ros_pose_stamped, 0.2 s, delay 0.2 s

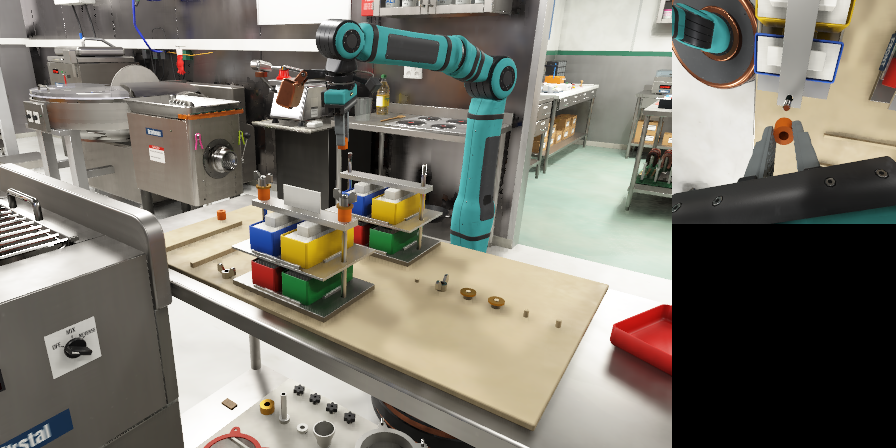R 460 -283 257, -12 0 -99, 99 5 -12, 21. Base. Camera 1561 106 465, -88 -32 -34, -35 94 1
pose: {position: {x: 0.4605, y: -0.2827, z: 0.2565}, orientation: {x: -0.688, y: -0.723, z: 0.041, w: 0.043}}
gripper: {position: 0.0214}
base: {forward: 0.0000, left: 0.0000, turn_left: 0.000}

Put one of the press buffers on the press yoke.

pose: {position: {x: 0.4639, y: -0.2617, z: 0.2501}, orientation: {x: -0.689, y: -0.725, z: 0.006, w: 0.017}}
gripper: {position: 0.0000}
